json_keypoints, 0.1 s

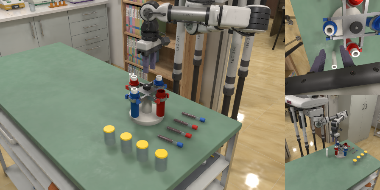R 593 -37 175, 0 0 -100, 100 0 0, 38. Base. Camera 1400 506 608, -71 -50 -50, -58 81 0
{"arm": {"points": [592.7, -37.1, 294.7, 563.8, -37.3, 174.7, 622.0, -37.4, 174.8]}, "base": [0.0, 0.0, 0.000]}

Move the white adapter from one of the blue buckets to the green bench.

{"arm": {"points": [596.8, 3.3, 297.7, 567.8, 3.5, 177.7, 626.0, 3.5, 177.7]}, "base": [-0.2, 0.1, 0.000]}
